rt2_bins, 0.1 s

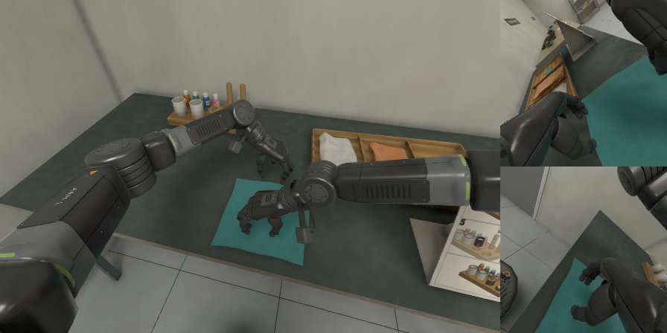R 377 73 73, -1 2 -100, -2 100 2, 46, tips 15 16 125, 24 78 125, 6 78 125, -10 40 66, -21 39 60. L 573 76 73, 0 -2 -100, -2 100 -2, 47, tips 15 -16 125, 23 -78 126, 7 -78 125, -10 -40 66, -21 -39 60. Base. Head 14 43. Camera 91 21 594, 68 18 -71, 25 -97 -1

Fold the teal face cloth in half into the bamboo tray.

0 128 128 118 129 128 127 132 128 128 128 128 128 128 128 128 128 128 128 128 128 128 128 128 128 117 128 126 127 130 128 128 128 128 128 128 128 128 128 128 128 128 128 128 128 128 128 128 128 128
